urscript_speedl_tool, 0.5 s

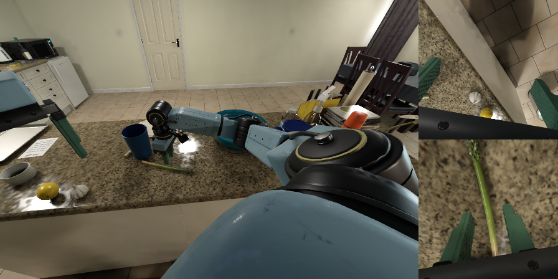R -167 458 437, -3 100 0, -19 0 -98, 36. L -253 172 135, 0 100 0, -63 0 -78, 110. Camera 539, 0 64 77, 100 0 0

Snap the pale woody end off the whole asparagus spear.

speedl(in_tool([-0.012, 0.000, 0.065, 0.00, 0.00, 0.04]), a=5) # right
rq_move(172) # right
speedl(in_tool([0.000, 0.000, 0.000, 0.00, 0.00, 0.00]), a=5) # left
rq_move(0) # left
